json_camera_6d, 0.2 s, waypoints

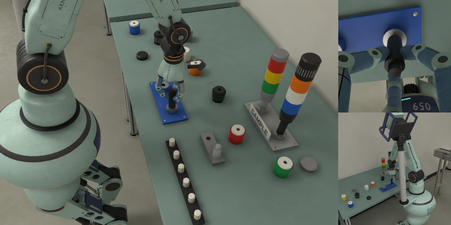R 12 -60 1041, -1 68 73, -40 67 -63, 17, tips 0 -16 145, 14 8 145, -15 8 146. Base. Camera 804, 1 -69 -73
{"arm": {"position": [0.012, -0.060, 1.041], "rotation": [0.917, 0.298, -0.266, -0.399, 0.666, -0.631], "gripper": 0.017, "thumb": [0.000, -0.016, 0.145], "index": [0.014, 0.008, 0.145], "middle": [-0.015, 0.008, 0.146]}, "base": [0.000, 0.000, 0.000]}

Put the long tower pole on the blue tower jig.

{"arm": {"position": [0.013, -0.060, 1.042], "rotation": [0.583, 0.597, -0.551, -0.812, 0.420, -0.405], "gripper": 0.024, "thumb": [0.000, 0.011, 0.128], "index": [-0.022, -0.010, 0.115], "middle": [0.021, -0.013, 0.114]}, "base": [0.000, 0.000, 0.001]}
